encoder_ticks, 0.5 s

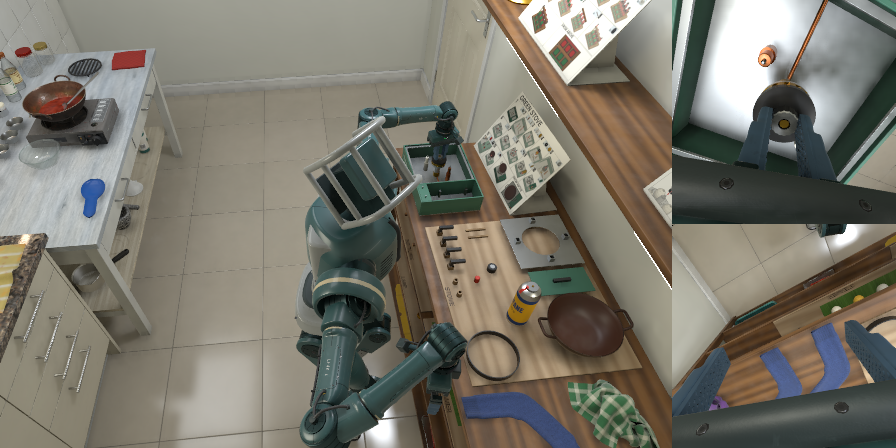R joints 43 94 -13 130 -67 110 -138, 271 -365 297, 0 0 -100, 0 100 0, 110. L joints 111 101 -113 78 -93 86 -85, 289 667 116, 1 0 -100, -89 -45 -1, 23. Torso joints 431. Base. Camera 139 -852 1390, -12 65 -75, 99 16 -1
2538,3120,1899,3527,1283,3304,479,110,3309,3194,758,2939,988,3026,1083,23,431,0,0,2048

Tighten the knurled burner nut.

2538,3120,1899,3527,1283,3304,479,110,3308,3191,758,2937,989,3031,1078,36,431,0,0,2048
